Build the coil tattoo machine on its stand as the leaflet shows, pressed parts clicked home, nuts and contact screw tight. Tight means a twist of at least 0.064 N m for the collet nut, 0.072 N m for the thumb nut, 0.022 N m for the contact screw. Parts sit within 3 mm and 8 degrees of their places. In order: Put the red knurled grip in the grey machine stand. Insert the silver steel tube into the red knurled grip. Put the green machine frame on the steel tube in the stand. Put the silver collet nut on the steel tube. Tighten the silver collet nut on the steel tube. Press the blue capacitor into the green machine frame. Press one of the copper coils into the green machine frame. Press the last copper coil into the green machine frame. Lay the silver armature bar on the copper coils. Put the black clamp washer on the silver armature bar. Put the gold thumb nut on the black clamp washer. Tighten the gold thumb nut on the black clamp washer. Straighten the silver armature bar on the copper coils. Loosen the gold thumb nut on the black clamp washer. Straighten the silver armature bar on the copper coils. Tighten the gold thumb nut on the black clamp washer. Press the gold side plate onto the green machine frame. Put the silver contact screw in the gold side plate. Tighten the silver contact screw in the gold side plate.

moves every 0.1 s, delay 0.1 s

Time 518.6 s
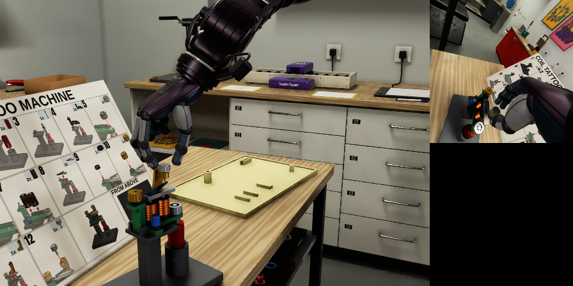C515 R484552407499600501410500457027t513519604i520558605m506559605r492534550l482533545e538485471

R500499499499458500500t500498500
R499497499499463500500
R500498499499465500500r499501502l500500503
R501499499499466500500
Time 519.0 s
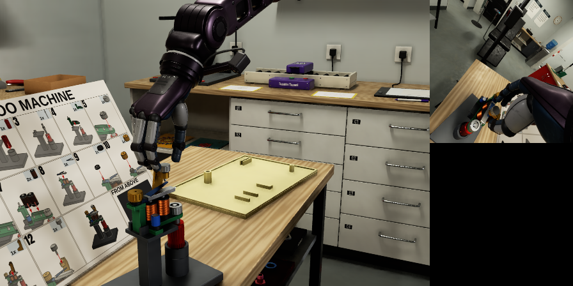C515 R484552407500600500446500416031t513517604i520561605m506561605r492533555l482533548e538485472

R501501499500467501500l500500501
R501503498500469501500l500500501
R501504498500469500500
R501503498500475500500t500510500i500491500m499490500
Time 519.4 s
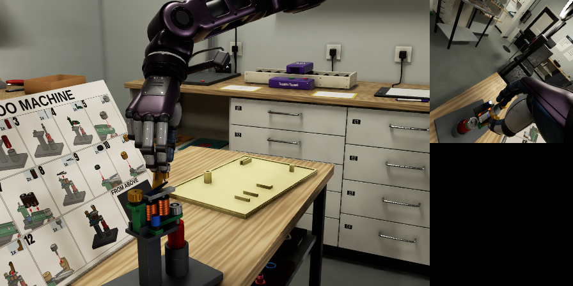C515 R483553407500600499487499401031t513517604i520561605m506561605r491534555l482533550e539491461

R502501498500486500500t500511500i500490500m499489500
Rt500508500i500492500m500493500
Rt500504499i500499500m500499499r500500499l501500499
Rt501508498i500498500m500498499r500500497l501500498
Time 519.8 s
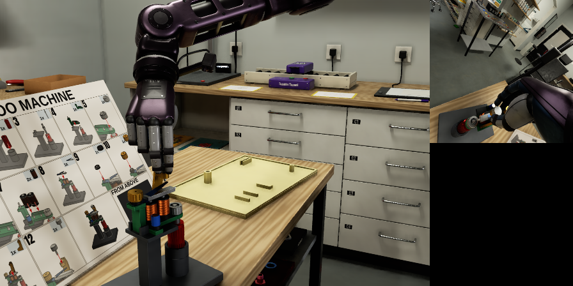C515 R484553407500600499499499400013t513526604i520552605m505552605r491534555l482533550e540491453

Rt501511497i499496499m500495499
Rt501510497m500495499l501500498
Rt501509497i499495498m500495498r500500498l500500498
R501499499500505501500t501510497r500500498
R501499499500517501500r500500498l500500498
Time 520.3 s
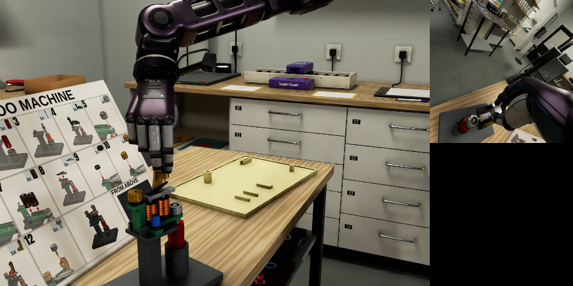C515 R484553407500600499498499400009t513529604i519551605m505550604r491534552l482533547e539491455

R501499500500527500500i500496499m500496499r500500498
R502499500500532500500t500510497r500500498l501501498
R501499499500534500500e498485526
R502499498500535500500r500501498l500501498e496480517
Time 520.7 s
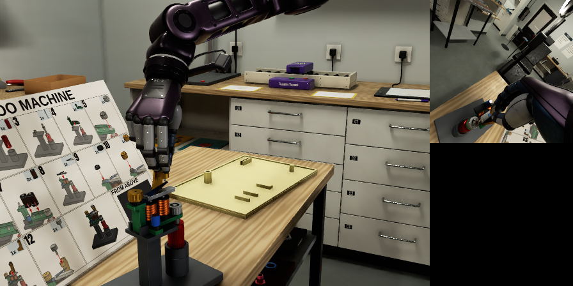C515 R483553407499600501462500407009t513530604i520552605m506550605r491534550l482534545e539489470

R502499498499535500500e496483509
R502499498499535500500
R501499498499535500500
R501499498500539500500t501510497r500501499l500501499
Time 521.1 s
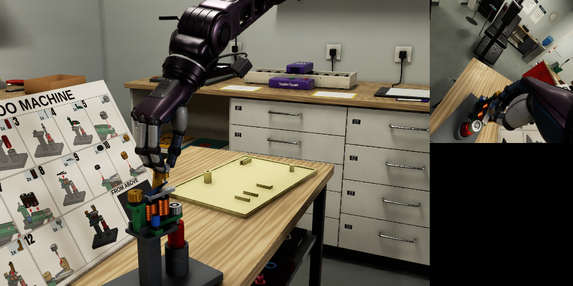C515 R484553407499600501423500436009t512530604i520551605m506551605r492535548l482534544e538484472

R501499498500545500500
R500499498500549501500e500509477
R500499498500550501500e500508469
R501499498500536501500e501505474
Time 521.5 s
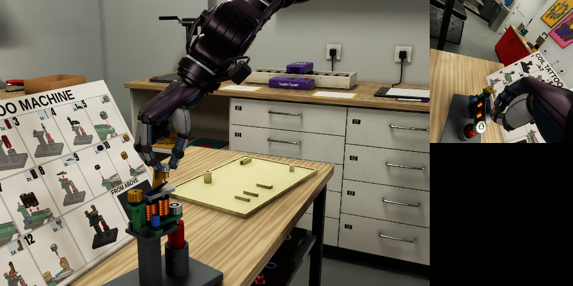C515 R483553406499600500400499492009t512529604i520551605m506550605r492535547l482535543e538487464

R501499498500518500500
hold
hold
R501500500501503500500t502507497i499497499m499496498r500501499
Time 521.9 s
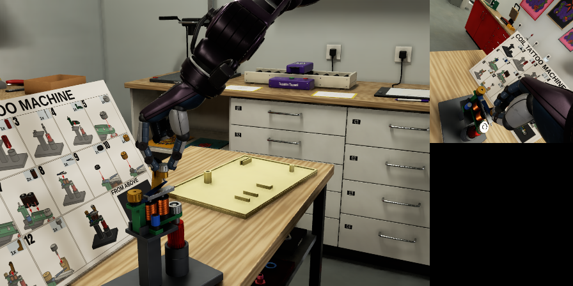C515 R483553406499600500401499516009t512530604i520551605m506551605r492535547l482535543e538488460

R501499500501501500500t501503499i500499500m500498499
R501497499500480500500t500499500i500501500m500501500r500499500
R501494500500456500500t500498500i500503500m501503500r500499501
R502495501500447500500t500496500i500505500m500505500e499487534
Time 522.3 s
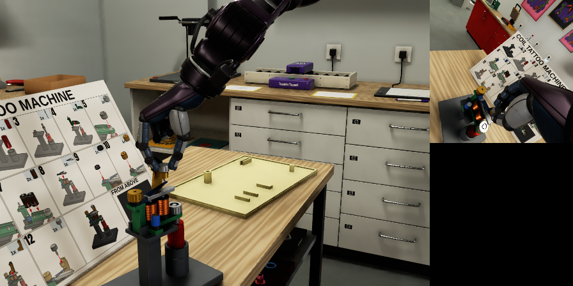C515 R483553406499600501400499500011t512528604i520552605m505551605r492535547l482535543e538486466

R502498500500448499500t500490500i500509500m500509500r500500502l500499501e498484522
R502499499500453499500i500507500r500499503l500498505e498485511
R500498498499459500500l500499503
R499498499499464501500r500499505l501498503
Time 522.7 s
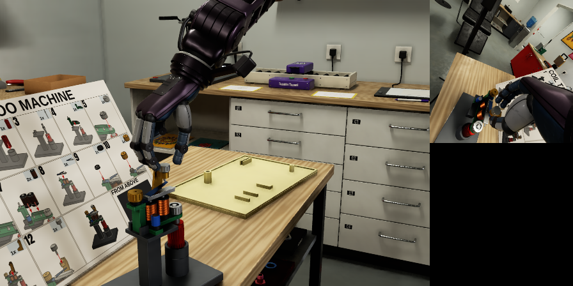C515 R484552406500600501424500436028t512519604i520560605m506560605r492535550l482534545e538481472

R500499500499466500500l501499503
R501500500500464500500r500500504
R501503499500462500500r500500502
R501505498500461500500t500502500i500499500m500498500r500500502l500500502
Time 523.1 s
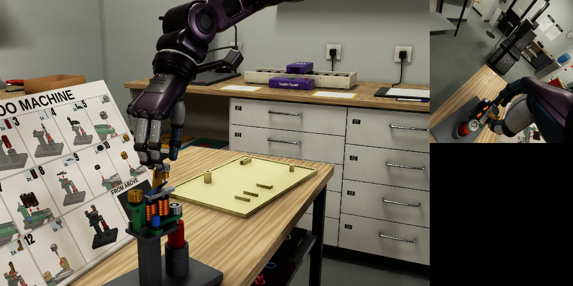C515 R483552407500600500463500407031t512517604i520561605m506561605r492534554l482532549e539489467

R503503498499471500500t500509500i500491500m500492500r500500501
Rt501505500i500499500m500498500l500501500
R502500500500496501500t500505500i500496500m500495500l500501500
Rt500503500i500496500m500495500
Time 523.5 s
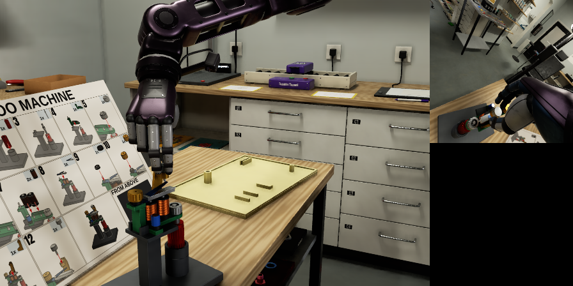C515 R484553407500600499495499400021t513523604i520556605m506556605r492534556l482533550e539491458

R501499500i500496500m500495500
Rt500503500i500496500m500496500
Rt501500500i500501500m500499500
Rt501504499i499499500m500498499r500500499
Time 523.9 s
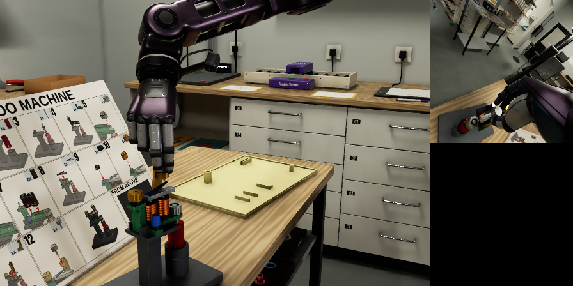C515 R484553407500600499495499400014t513526604i520552605m506552605r492534556l482533550e539491457

Rt501507498i499498499m499497498r500500497l500500498
R501500500501501500500t500505499m500497499
R500499499501512500500t500503499
R500499499501527501500m500497499r500500498l500500498
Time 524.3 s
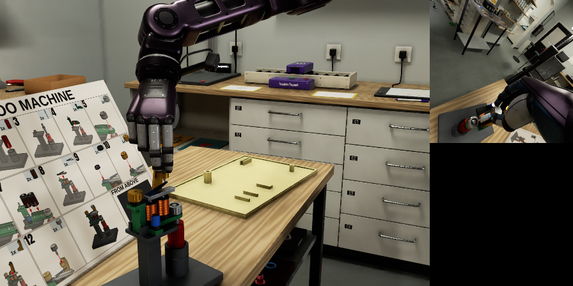C515 R484553407500600499493499400011t513528604i519551604m505551605r492534553l482533548e539491459

R501499500500537501500t500505499i500498500r500500498
R502499500499537500500t500507498m500497499r500500498l501500498
R502500499499536500500t500507498i500497500r500500498l501501498
R502500498499535500500t500508498i499496499m500496499r500500498
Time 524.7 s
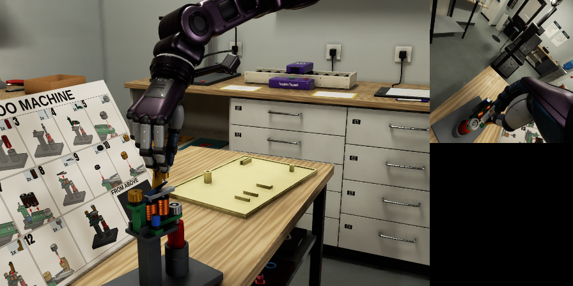C515 R483553407499600501448500415010t513528604i520551605m505550605r492534551l482533546e539486471

R503500498499535500500t500508497i499495498m499495498r500500498l500500498
R502500498499536499500r500501498l500500498
R501499498500540500500t501509498m500494498
R501499498500545500500t501509498e499506483
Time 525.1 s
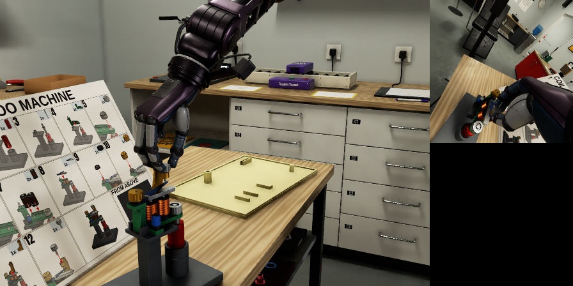C515 R484553406500600500414500449009t513529603i519550604m505550605r492534548l482534544e538484471

R501499499500549501500e499507474
R501499499500550501500t501508497i500496499r499501499e500508467
R501499499501539500500t500504499i500498500m500498499r500500499
R501499499501522500500t500499500i500501500m500501500r500499500
